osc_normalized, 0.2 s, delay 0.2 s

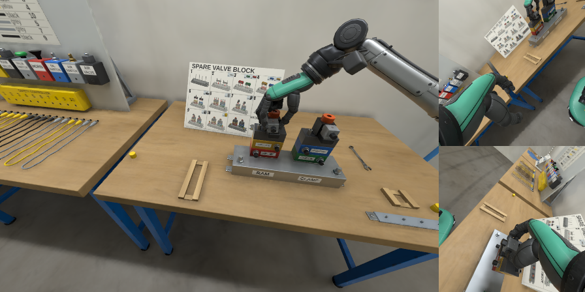R 528 -209 201, -6 -2 -100, 34 94 -4, 21, tips 14 32 123, 24 68 125, 6 69 125, -10 43 56, -22 42 51. L 267 330 301, -1 0 -100, -86 50 1, 55, tips 15 -12 124, 24 -81 125, 6 -82 126, -9 -40 66, -22 -39 59. Base. Camera 181 -9 429, 76 -10 -65, -11 -99 2

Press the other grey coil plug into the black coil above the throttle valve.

[-0.003, 0.001, 0.021, 0.000, 0.000, 0.000, 0.86, 0.000, 0.000, 0.000, 0.000, 0.000, 0.000, 0.000, 0.000, 0.000, 0.000, 0.000, 0.000, 0.000, 0.000, 0.000, 0.000, 0.000, 0.000, 0.000, 0.000, 0.000, -0.14, 0.000, 0.000, 0.000, 0.000, 0.000, 0.000, 0.000, 0.000, 0.000, 0.000, 0.000, 0.000, 0.000, 0.000, 0.000, 0.000, 0.000, 0.000]
